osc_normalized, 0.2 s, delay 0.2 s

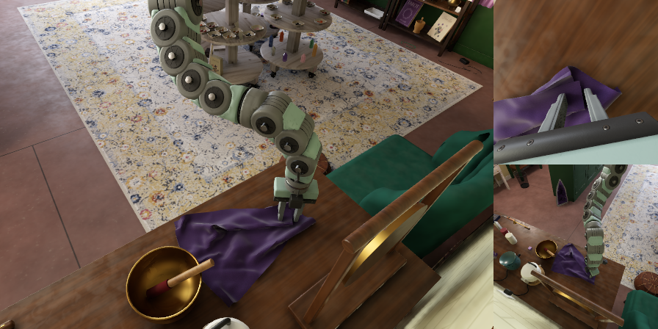R 547 109 17, 0 0 -100, 63 78 0, 34. Base. Camera 854 -314 775, -52 43 -74, 59 80 5

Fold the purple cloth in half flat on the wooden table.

[0.000, 0.000, -0.002, 0.000, 0.000, 0.000, 0.56, 0.000, 0.000, 0.000]
